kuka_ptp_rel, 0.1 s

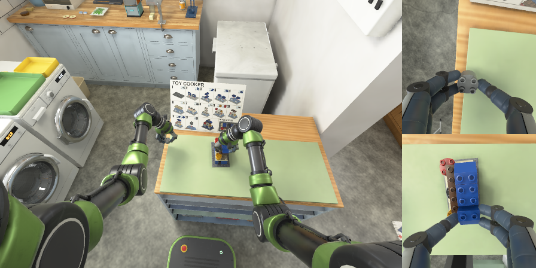R joints -9 15 86 39 -92 95, 568 -75 134, 10 0 -99, 11 -99 1, 28, tips 0 -22 145, 12 22 146, -12 22 147. L joints 9 28 58 39 -92 81, 626 241 80, 0 0 -100, 3 -100 -1, 24, tips 0 21 145, 12 -21 147, -12 -20 147. Torso joints 820. Base. Camera 107 7 934, 56 5 -83, 9 -100 0

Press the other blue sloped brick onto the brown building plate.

R: PTP_REL {A1 0.09, A2 0.20, A3 -0.60, A4 0.01, A5 0.25, A6 -0.32}
R: GRIP(12.6)
L: GRIP(9.2)
